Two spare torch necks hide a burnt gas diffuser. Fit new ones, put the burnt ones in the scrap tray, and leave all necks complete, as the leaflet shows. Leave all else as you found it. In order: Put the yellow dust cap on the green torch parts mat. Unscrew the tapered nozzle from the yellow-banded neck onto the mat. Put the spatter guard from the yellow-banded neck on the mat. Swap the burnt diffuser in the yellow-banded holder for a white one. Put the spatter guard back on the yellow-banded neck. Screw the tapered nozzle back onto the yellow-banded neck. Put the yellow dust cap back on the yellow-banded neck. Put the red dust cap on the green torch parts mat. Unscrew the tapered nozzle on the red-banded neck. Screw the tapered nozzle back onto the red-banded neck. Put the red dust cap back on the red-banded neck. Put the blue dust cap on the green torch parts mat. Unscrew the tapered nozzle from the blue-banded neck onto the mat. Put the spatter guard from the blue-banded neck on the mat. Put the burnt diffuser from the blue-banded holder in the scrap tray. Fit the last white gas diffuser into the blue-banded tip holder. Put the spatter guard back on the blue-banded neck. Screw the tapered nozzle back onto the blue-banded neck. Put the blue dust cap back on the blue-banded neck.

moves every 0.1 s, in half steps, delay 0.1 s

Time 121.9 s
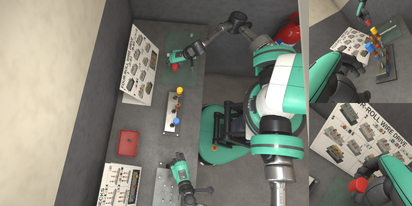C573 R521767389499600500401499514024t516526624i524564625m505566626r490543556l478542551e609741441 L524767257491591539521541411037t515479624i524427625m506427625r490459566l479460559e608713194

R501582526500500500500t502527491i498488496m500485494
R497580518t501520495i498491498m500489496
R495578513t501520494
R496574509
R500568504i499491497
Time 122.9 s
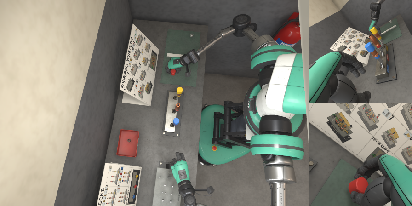C573 R520803396500600500401500514024t516526624i524564625m505566626r490543556l478542551e615749441 L524767257491591539521541411037t515479624i524427625m506427625r490459566l479460559e608713194

R500530500
R503528499
R502522501
R499516502
R499510502
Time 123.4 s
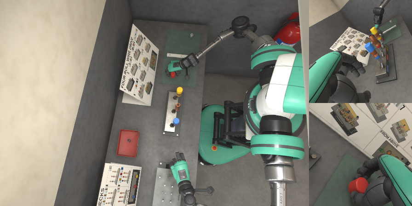C573 R520812396500600500401500514024t516526624i524564625m505566626r490543556l478542551e615751440 L524767257491591539521541411037t515479624i524427625m506427625r490459566l479460559e608713194

hold
hold
Rt500516496i498493498m500491497
Rt500506499i499498499m500497499
Rt500499500i500501500m500501500
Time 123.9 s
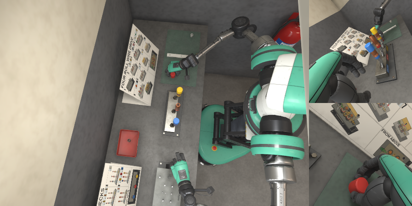C573 R520813396499600500401499514024t516526624i524564625m505566626r490543556l478542551e615751440 L524767257491591539521541411037t515479624i524427625m506427625r490459566l479460559e608713194

Rt500499500
Rt500498500i500502500m500502500
Rt500498500i500502500m500502500
Rt500495500i500507500m500506500r500499501l500499501
Rt500490500i500512500m500510500r500499502l500499504
Rt500492500i500511500m501509500r500498506l500499503
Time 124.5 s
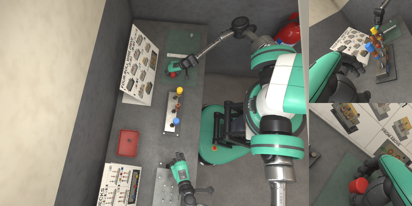C573 R520813396500600500401500514036t515520625i524570625m505572626r490543556l478541552e615751440 L524767257491591539521541411037t515479624i524427625m506427625r490459566l479460559e608713194

Rt500496500r500499504l501498506
Rr500499507l500500503
Rr500499505l500500503
Rl500500502
Ri499500500
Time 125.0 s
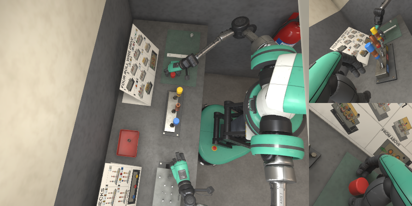C573 R520813396500600500401499514050t515514625i524579625m506579626r490540565l478540557e615751440 L524767257491591539521541411037t515479624i524427625m506427625r490459566l479460559e608713194

Rr500500501
Rl501500501
hold
R500498500
R500488500
R498478499
R499468502
R499462502
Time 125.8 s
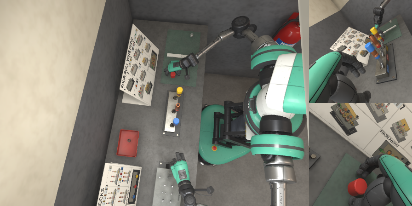C573 R520811396500600500401499514050t515514625i523579625m506579626r490540566l479539559e615751440 L524767257491591539521541411037t515479624i524427625m506427625r490459566l479460559e608713194

R499454502
R500448500
R500438500
R501430498
R501422496
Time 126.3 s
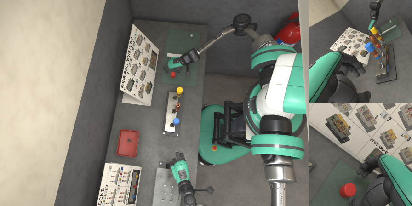C573 R520796396499600500401499514050t515514625i523579625m506579626r490540566l479539559e615746442 L524767257491591539521541411037t515479624i524427625m506427625r490459566l479460559e608713194

R502418490
R503416480e480478501
R508416469
R512424457
R514432445
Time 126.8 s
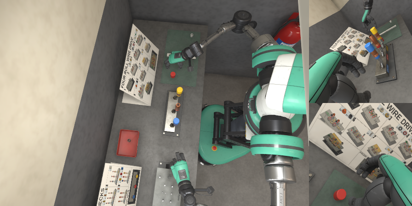C573 R521775391499600500401499514050t515514625i523579625m506579626r490540566l479539559e610741441 L524767257491591539521541411037t515479624i524427625m506427625r490459566l479460559e608713194

R518442436
R516448429
R514456422
R512466417
R505478412
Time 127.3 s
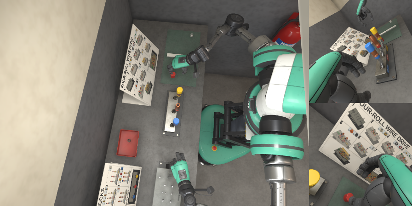C573 R525762375499600500401499514050t515514625i523579625m506579626r490540566l479539559e599741436 L524767257491591539521540411037t515479624i524427625m506427625r490459566l479460559e608713194

R500488410e435498446
R497496411
R496498413
R496502413
R495502412
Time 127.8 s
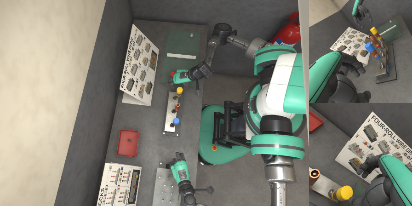C573 R525759352500600500401500514050t515514625i523579625m506579626r490540566l479539559e583742421 L524767257491591539521540411037t515479624i524427625m506427625r490459566l479460559e608713194

R497508418
R497516428e469500447
R499530451
R500546472
R499552491
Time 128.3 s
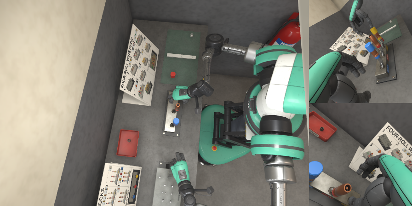C573 R524764332500600501401500514050t515514625i523579625m506579626r490540566l479539559e573744406 L524767257491591539521541411037t515479624i524427625m506427625r490459566l479460559e608713194

R499548502
R500540504
R502532501
R500524500
R500516500
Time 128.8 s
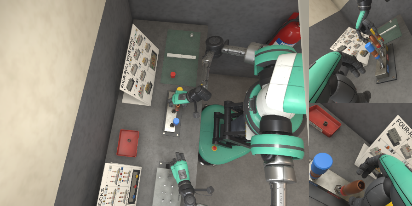C573 R524775331500600500401500514050t515514625i523579625m506579626r490540566l479539559e575749407 L524767257491591539521541411037t515479624i524427625m506427625r490459566l479460559e608713194

R500510500
hold
hold
hold
R502498501t500505500i500495500m500494500
R504498500
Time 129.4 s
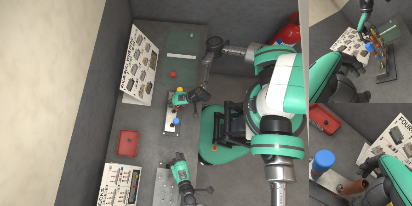C573 R524776331500600500401499514048t515515625i523578625m506578626r490540566l479539559e575749407 L524767257491591539521541411037t515479624i524427625m506427625r490459566l479460559e608713194

Rt500505500i500495500m500494500
Rt500504500i500495500m500494500
Rt500504500i500495500m500494500
R500500500t499504500i500496500m500494500
Rt499505500i500496500m500494500
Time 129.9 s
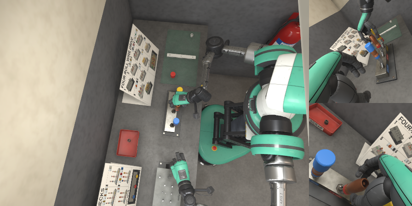C573 R525776331500600500401499514033t516522625i523570625m506569626r490540566l479539559e576749407 L524767257491591539521541411037t515479624i524427625m506427625r490459566l479460559e608713194

Rt500505500i500496500m500494500
Rt500505499i500496500m500494499
Rt500506500i500495500m500499499
Rt500501500i500495500
Ri500495500
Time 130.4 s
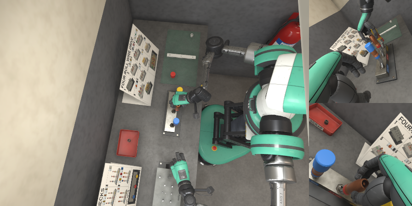C573 R524776331500600500401499514022t515527625i523564625m506564626r490540566l479539559e576749407 L524767257491591539521541411037t515479624i524427625m506427625r490459566l479460559e608713194

Rt500507498i500498499m500496498
Rt502521494i499492497m499490496r500500498l500500498
Rt503527491i498489496m499487495r500500497
R502496501l500500497
R501492503i498489496m500487495r500500497
R499490502t502525491i498488496m500486494r500500497l501501498
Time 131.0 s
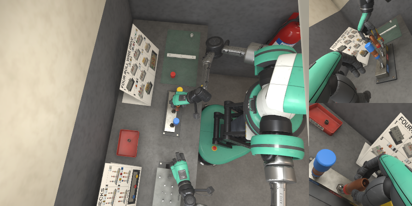C573 R525776331500600500401500514018t516530624i524563625m506564625r490540563l479540557e576749407 L524767257491591539521541411037t515479624i524427625m506427625r490459566l479460559e608713194

R499486502t502528489i498486495m500484493r500500497l501501498
R500482500t503532486i498485494m499483492r500500497l501501498
R502478501t503534485i498484494m499482492r500500497l500500498
R502476501l500500498
R503478499t503532486m499481491r500501497l500500498
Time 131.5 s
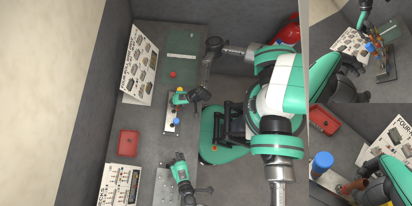C573 R524774331499600500401499514017t516531624i525561625m506564626r490540559l479540554e575749407 L524767257491591539521541411037t515479624i524427625m506427625r490459566l479460559e608713194

R501484498
R500488500t501525490i497489496m500484493l500501498
R499486502t501522492i497491497m501486494r499501499
R502484501t501525490i497489496m500484493e497488503
R502484501t502529488i497487495m499482492r499502499
